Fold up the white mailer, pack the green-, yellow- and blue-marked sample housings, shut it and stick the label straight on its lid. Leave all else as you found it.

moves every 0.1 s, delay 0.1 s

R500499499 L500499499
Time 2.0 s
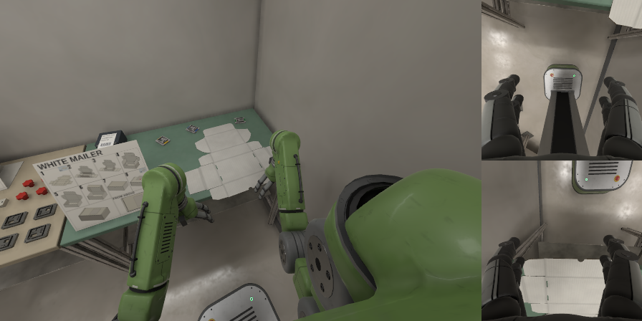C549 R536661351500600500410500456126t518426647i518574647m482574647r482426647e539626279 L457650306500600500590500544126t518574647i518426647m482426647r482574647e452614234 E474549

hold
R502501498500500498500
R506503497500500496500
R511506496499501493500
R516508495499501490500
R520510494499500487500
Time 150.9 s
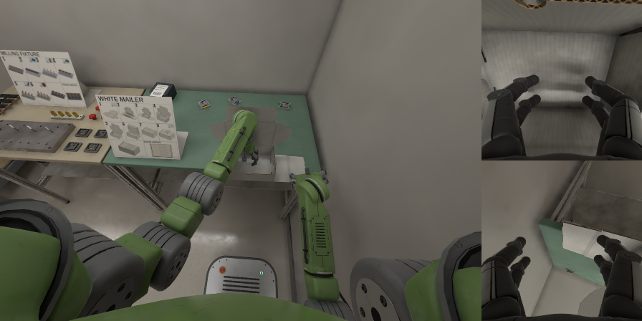C557 R573672336533569565408540504122t519431647i518569647m482570647r482430647e550636218 L505681367500600500400500504072t519544646i518456647m482456647r482544647e474615297 E504556

R499549485506498497500t500494500 L499516501
R497550497t500496499 L500514501
R497532503t500498499 L499512500
R499514502 L499512499m500499500
R499503502500500500500 Lr500498501
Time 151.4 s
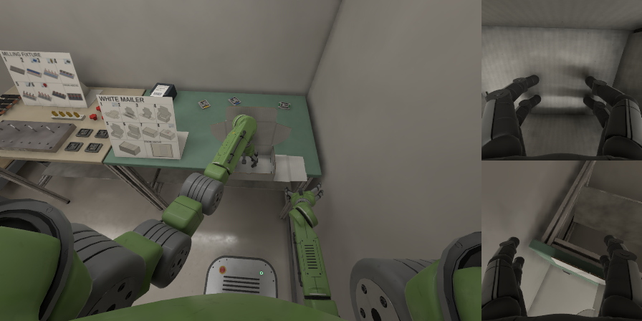C556 R573690334533564569409542505126t519426647i518574647m482574646r482426647e550638215 L505684369501600501400501504071t519544646i518457646m482457646r482546646e474616298 E504556

hold
Li500498501m500498500
R500501502 Lr500497501
hold
R500501503
R500501504 Li500497501m500497500r500496501
R500501504 Lt499501501m500497501
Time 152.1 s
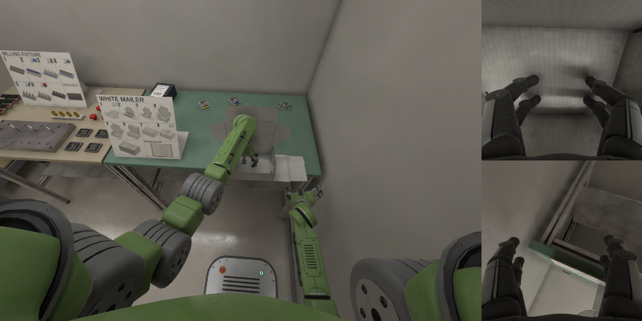C556 R573691334533564569409542505126t519426647i518574647m482574646r482426647e551638215 L505684369501600501400501504071t519544646i518457646m482456646r482546646e474616298 E504556

Li500497502r500496502
R500501502
hold
R500501504 Lr500496501
R502499516 Lt500500499
R503497529 Li500496501
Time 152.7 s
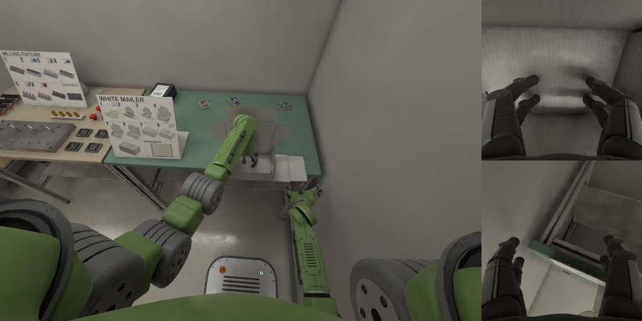C556 R573691337533564569409542505126t519426647i518574647m482574646r482426647e551639218 L505684369501600501400501504072t518545647i518456647m482455647r482545647e474616299 E504556

R504486528 Lm500498500
R504474517 Lr500495501
R500465508498500501500 L499512499
R495461505496502504500 Lm500499500
R490462507490505509500m500499501
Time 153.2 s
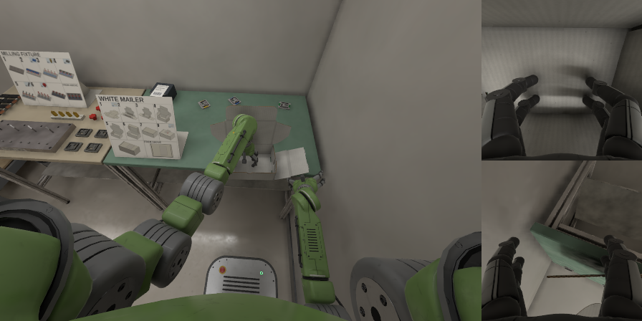C556 R574678344533567567409541504126t519426647i518574647m482575646r482426647e550638225 L505684369501600501400501503073t518544646i518455647m482454647r482544647e474616298 E504556

R487464511484506515500
R486467517479507519500m500499501 Li500498501m500501499
R487471522476506519500
R489472526475505517500 Lm500501500
R490472528475504516500
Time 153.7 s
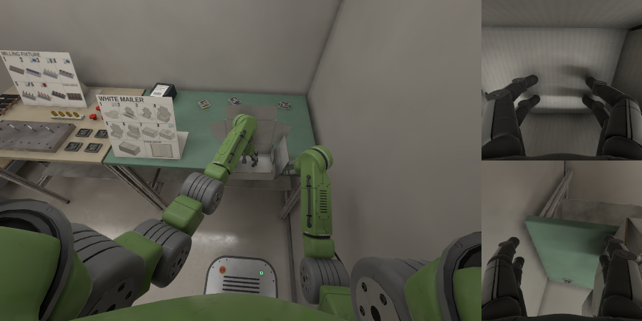C556 R567663351515592536401515504126t519426647i518574647m482573647r482426647e552629256 L505684369501600501400501503074t518544646i518455647m482455646r482544647e474616298 E504556

R488472530475503514500 Li500499501r500497500
R488474529476501511500m500502499
R492482519484500506500i500501499
hold
L499512496499501501500
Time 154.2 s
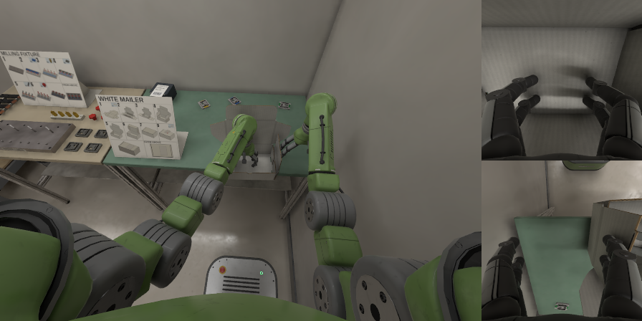C557 R562653361501600505400501504126t519426647i518573647m482573647r482426647e555610283 L505684368501600501400501504073t518544646i518455646m482455647r482544646e474616297 E504556

Lr500496501
R500500500500500501500i500502499
Li500499501
Ri500502499 Lr500496502
Ri500503499
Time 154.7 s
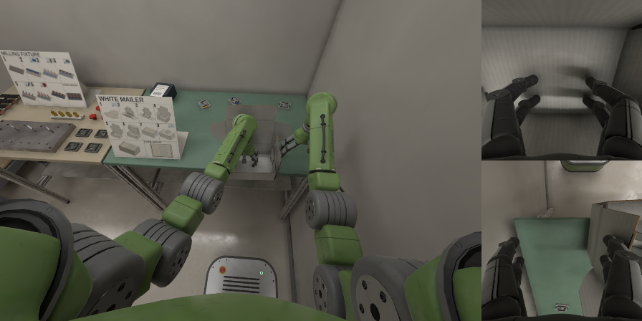C557 R562653361500600505400500504126t519426647i518573647m482574647r482426647e555610284 L505684369501600501400501504073t518544646i518455646m482456647r482545646e474616298 E504556

hold
R499500500 L498512496
R498500499i500502499
Li500500502
hold
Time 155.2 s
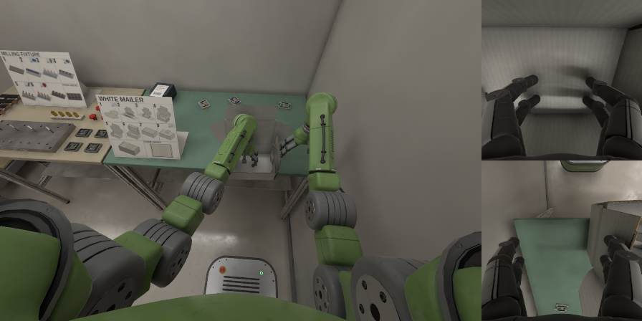C557 R562653360500600505400500504126t519426647i518574646m482574647r482426647e555610283 L505684369500600501400500504073t518544646i518455647m482456647r482544647e474616298 E504556

hold
R488501504498499506500t500505500i500495500m500495500r500505500
R475503508496498512500t500511500i500489500m500489500r500511500 Li500500501
R469503509496498513500t500512500i500489500m500488500r500511500
R468504507498499510500t500510499i500489499m500490499r500510499
R467507504500500507500t500507499i500490499m500490499r500510499
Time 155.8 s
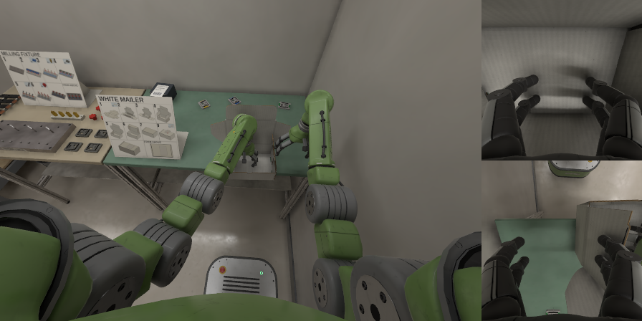C557 R552654363486599500401486502107t519438647i518561647m482561647r482437647e554607288 L505684369501600501400501504073t518544646i518455647m482455647r482544647e474616298 E504556

R467512501500500504500t500505500i500489500m500490500r500510500 Lr500496500
R470518500500500503500t500505500i500488500m500488500r500512500
R474524499500500503500t500507500i500495500m500495500r500512500
R481529500500500503500t500509500i500495500m500495500r500511500
R487532501500500503500t500509500i500497500m500497500r500505500 Li500501501
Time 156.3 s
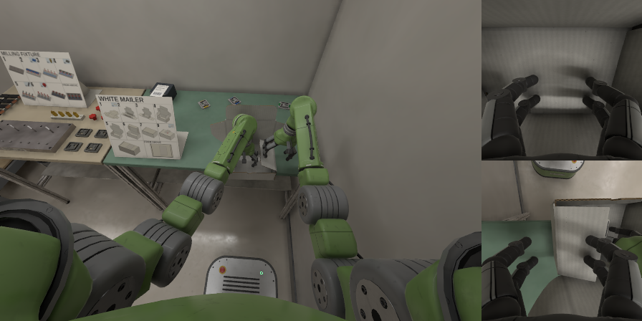C557 R537662363479598500402479502080t519448646i518544647m482544647r482454647e551612287 L505684369501600501400501504073t518544646i518455647m482455647r482544646e475616298 E504556

R494533501500500503500t500509500r500503500
R499533500500500503500t500501500i500494499m500495500r500506499 Lr500497501
R501523499t500505500i500487499m500489500r500513499e502514498
R501510500t500505500i500485499m500484499r500515499 Li500502501
Rt500503500i500503500m500503500r500496500
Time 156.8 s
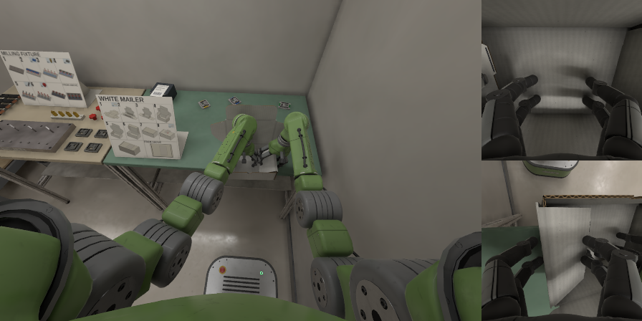C557 R534675363474597500403474502063t519458646i518537646m482537646r482464646e551617286 L505683369501600501400501504074t518544646i518455647m482456647r482544646e474616298 E504556

Ri500508500r500492500
Ri500510500m500510500r500491500 Li500502501r500497502
Ri500507500m500507500r500496500
Ri500504501r500500501 Li500503501
Ri500502501r500501500
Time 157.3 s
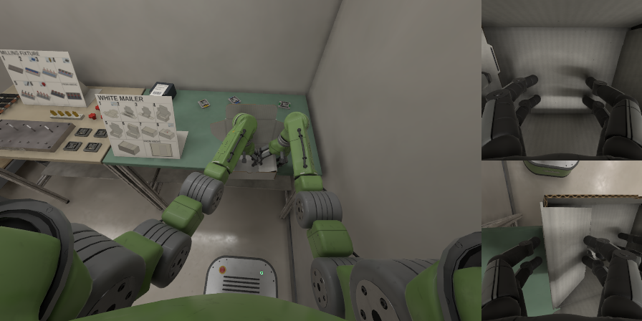C557 R534675363475597500403475502068t519459646i518544646m482544646r482458646e551617286 L505683369501600501400501504073t518544646i518455647m482456647r482544647e474616298 E504556

Ri500500501m500500501
R501501501500500499500t500505500i500501500r500505500 Lr500497501
R502502501500500497500r500505500
R503503501500500495500t500505500m500500499r500505500
R503503501500500494500t500505500m500500499r500505500
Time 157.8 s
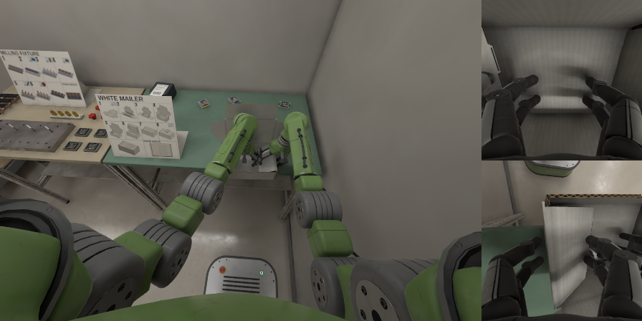C557 R535675363477597500403477502066t519464646i518546647m482545647r482462647e550617287 L505683369500600501400500504073t518544646i518455647m482456647r482544647e474616298 E504556

R503503501500500493500t500505500r500505500 Li500503501
R503503502500500493500t500505500r500505500
R504504502500501494500t500505500m500499501r500505500
R504504502500501494500t500505500r500505500
R504505501500500493500t500505500i500499500r500505500
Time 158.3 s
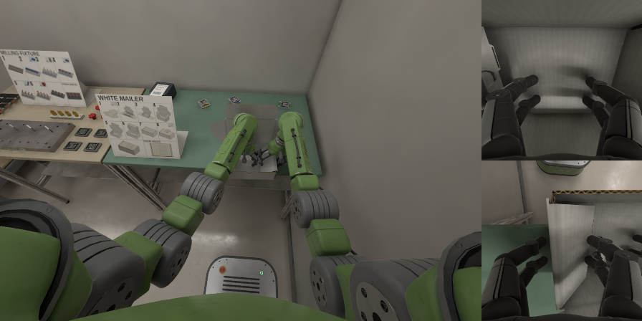C557 R538677364488599500401488503060t519471646i518547647m482547646r482469647e549617287 L505683369500600501400500504073t518544646i518455647m482456647r482544647e475616298 E504556

R503505501500500493500t500505500i500499500m500499500r500505500
R503505501500501494500t500505500m500499500r500505500 Li500504501r500498500
R503505502500501494500t500505500m500501500r500505500
R503505502499500495500t500505500m500499500r500505500
Rt500505500m500499500r500505500
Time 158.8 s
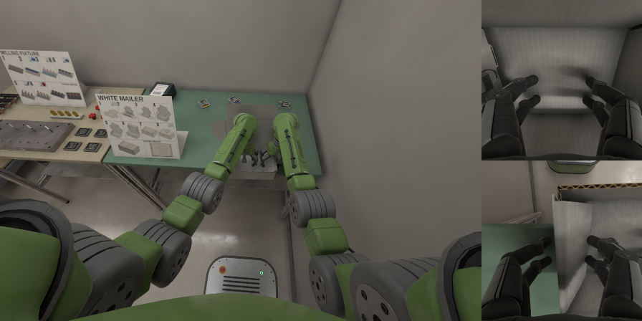C557 R540679365498600500400498503052t519479646i518547647m482548647r482476647e547617288 L505683369501600501400501504073t518544646i518455646m482456647r482545646e474616298 E504556

R501501500500500498500t500505500m500499500r500505500 Lr500497501
Rt500505500r500505500
Rt500505500r500505500
R500501500500500500500t500505500r500505500
Rt500505500r500505500
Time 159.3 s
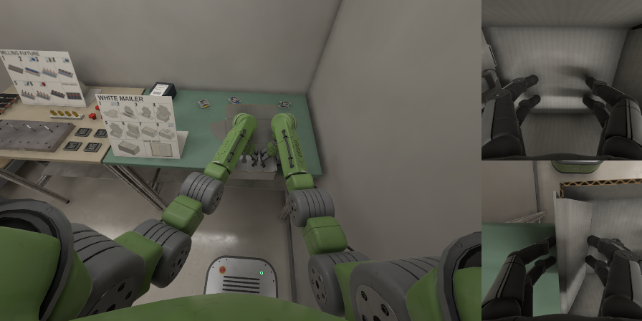C557 R540679365501600500400501503044t519487646i518547646m482548646r482484647e547617288 L505683369501600501400501504073t518544646i518455646m482456647r482545646e474616298 E504556

Rt500505500r500505500
Rt500505500r500505500 Li500504501
Rt500499500r500505500 Lr500497502
Rr500505500
Rr500505500 Lm500499500
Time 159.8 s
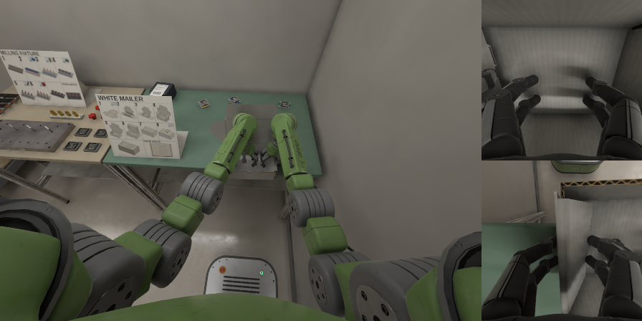C557 R540679364500600500400500503041t519490647i518548646m482548646r482491647e547617288 L505683369501600501400501504073t518544646i518455646m482456647r482545646e474616298 E504556

Rt500505498i500494500m500493500r500506497
Rt500515493i500477498m500477498r500520489
Rt500524487i500462492m500462492r500531479 Li500504501
Rt500524485i500462490m500462490r500534476
R496498501t500521487i500474493m500474493r500531478 Lr500496501
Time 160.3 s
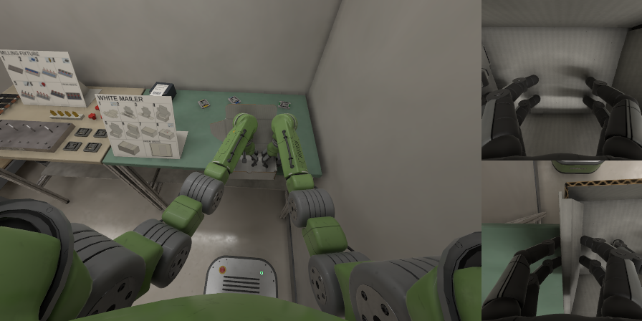C557 R540680364501600500400501503018t519497644i518531645m482532645r482497644e546617288 L505683369500600501400500504072t518544646i518457646m482456647r482546647e474616298 E504556

Rt500518488i500479494m500479494r500528480 Lr500495501
Rt500519491i500481494m500481494r500529482 Li500500501r500492500
Ri500480493m500480493 Li500499501
Ri500481493m500481493r500527482 Li500498501r500490500
R495496502t500508495i500490497m500490497r500513492 L499512495i500496501m500499500
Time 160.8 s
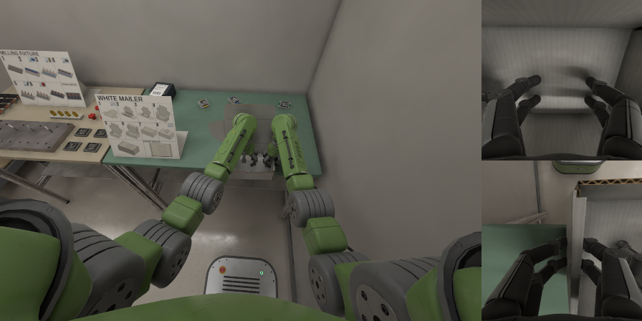C557 R541680364501600499400501503003t519505643i518524644m482524644r482505643e547617288 L505683369500600501400500505068t518544646i518460646m482457646r482547647e474616297 E504556

R493496503t500498499i500499500m500499500r500499499 Lr500491500
R492495504t500498498i500500499m500500499r500498498 Li500494501r500490500
R491494504t500498498i500501499m500501499r500499498 Li500493502m500498500
R493486503501500502500t500500498i500502500m500503500r500501498 Li500493502r500490500
R496472502501500504500t500501497i500504500m500504500r500502497 Li500492502
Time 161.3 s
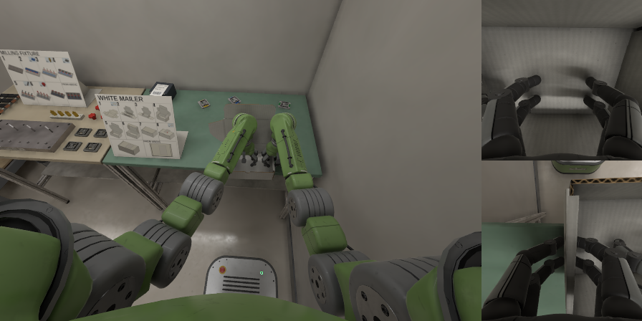C557 R539679364501600499400501503012t519496644i518524644m482524644r482496645e546616288 L505683369501600501400501504069t518544646i518460646m482456646r482546646e474616297 E504556

R499462502500500505500t500489500i500509502m500508502r500490499 Li500492502m500499501r500490501
R500460501500500505500t500483501m500507502r500483500 Li500491502r500490501
R500469501500500504500t499480502i500505502m500505502r500480501 Li500490502r500490501
R501485501t500491502i500500501m500501501r500489502
Rt500499501i500498501m500498501r500497501 Li500490501
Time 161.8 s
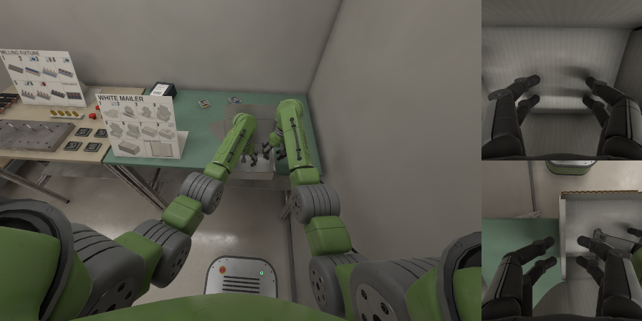C557 R539663365494600501400494503040t518476646i518533646m482532646r482478645e548610289 L505683369501600501400501505070t518544646i518458647m482454647r482544647e475616298 E504556

Ri500497501m500497501r500501501 Lm500501500
Ri500496500m500496500 Li500490501
Ri500495500m500496500 Li500489501m500502500
Ri500495500m500495500
R502500500i500495500m500495500 Li500488501
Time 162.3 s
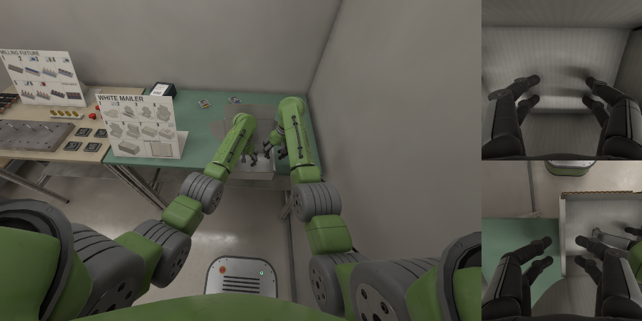C557 R539662365494600500400494503034t519478646i518528647m482528647r482477646e548610289 L505683369501600501400501505071t518544646i518458647m482455647r482544647e475616298 E504556

Ri500496500m500495500 Lm500502499
Ri500497500m500497500
Li500487500
Lm500499500r500492500
R500500500500500502500t500502500i500497500m500497500r500503500 Li500486500
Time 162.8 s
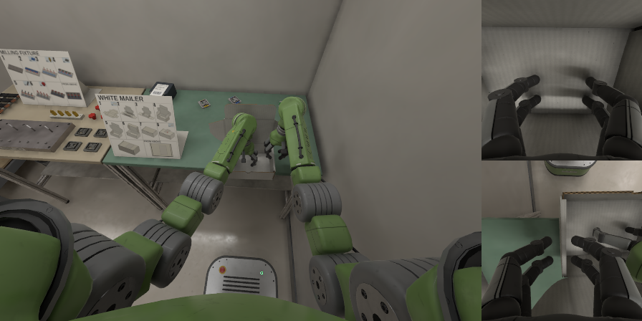C557 R539662365494600500400494503029t519478646i518523647m482523647r482477646e549610289 L505683369501600501400501505071t518544646i518457646m482457646r482544647e475616298 E504556

R498500499500500508500t500504500i500495500m500495500r500505500
R496500499500500515500t500504500i500495500m500495500
R496500499501500518500t500504500i500495500m500495500r500505500 Li500486501r500493501
R496500498501500519500t500504500i500495500m500495500r500505500 Lr500494501
R495500498500500519500t500504500i500495500m500495500r500505500 Li500485500
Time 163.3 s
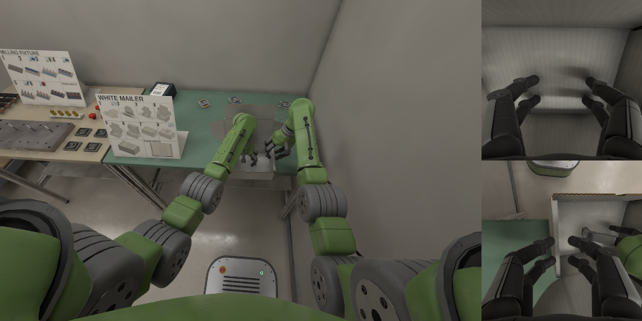C557 R536662364470596501405470503017t519484646i518516647m482516647r482484647e553611287 L505683369501600501400500505071t518544646i518457646m482456646r482543647e475616298 E504556

R495501499500501518500t500504500i500495500m500495500r500505500
R498506500500501511500t500504500i500495500m500495500r500505500
R500511500t500504500i500495500m500495500r500505500
R501514500t500504501i500495500m500495500r500505500 Li500487501r500494501
R501517499t500502501i500495500m500495500r500503501
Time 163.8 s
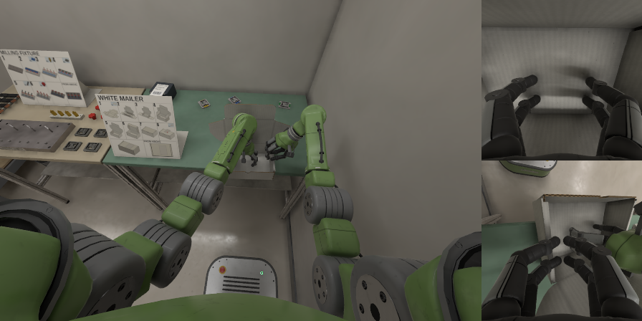C557 R534664365455589502411455503000t519494645i518509647m482509647r482496645e556612287 L505683369500600501400500505075t518544646i518454646m482456646r482544647e475616298 E504556

R500519499t500501502i500495500m500495500r500500502 Li500488501
R500521499t500501500i500490496m500489496r500502500 Li500490500
R499520498t500509495i500474486m500473486r500514492 Li500491500
Rt500517490i500461475m500460474r500524484 Li500493500
Rt500518489i500459472m500457471r500526482 Li500495500
